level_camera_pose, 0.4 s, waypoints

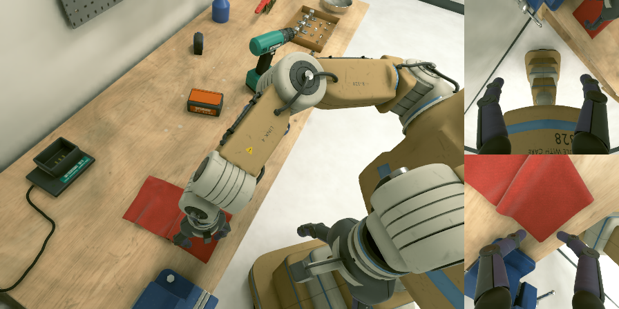R -12 662 208, 0 100 0, 96 0 28, 51, tips 0 -34 146, 0 34 146. L 173 432 83, 0 100 0, -27 0 96, 126, tips 0 75 146, 0 -74 147. Camera 709, 7 82 56, 100 -9 0
R497666302500600500596500528051t500500500i500500500 L543608271500600500473500596126t500500500i500500500

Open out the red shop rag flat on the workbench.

R497673303500600501596500528052
